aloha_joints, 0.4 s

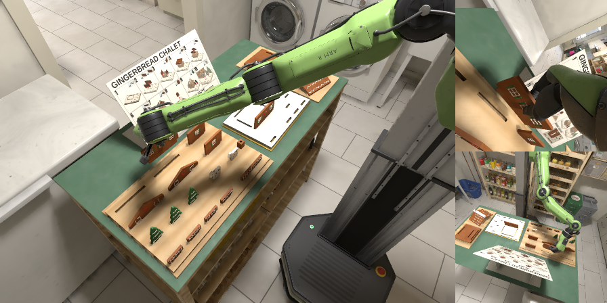R joints 23 47 51 -84 53, 366 -668 150, -43 -1 -90, 9 -100 -3, 2, tips 16 35 124, 21 53 126, 4 51 124, -12 48 122. Torso joints 897. Base. Camera 686 -127 836, -48 -39 -78, -62 78 -1
[0.397, 0.814, 0.886, -1.469, 0.924, 0.03, 0.016, 0.035, 0.124, 0.021, 0.053, 0.126, 0.004, 0.051, 0.124, -0.012, 0.048, 0.122, 0.897, 0.000, 0.000, 0.000]

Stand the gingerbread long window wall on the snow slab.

[0.398, 0.807, 0.867, -1.449, 0.927, 0.00, 0.017, 0.056, 0.116, 0.020, 0.038, 0.120, 0.004, 0.049, 0.123, -0.012, 0.044, 0.120, 0.918, 0.000, 0.000, 0.000]
